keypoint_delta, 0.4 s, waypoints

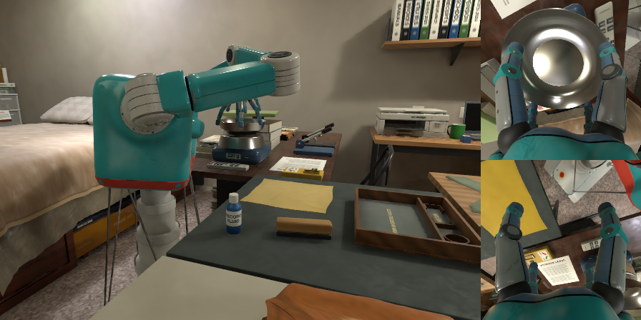R -3 107 1017, 0 100 -1, -9 1 100, 126, tips 0 -73 123, 72 0 123, 0 72 123, -72 0 123. L 16 87 1392, 1 100 4, 8 4 -100, 126, tips 0 73 123, 73 0 123, 0 -73 123, -73 0 123. Base. Camera 1095, 0 23 97, 100 0 0

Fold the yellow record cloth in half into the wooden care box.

R499500500t500500500i500500500m500500500r500500500 L501500499498501502497499502 B507509378
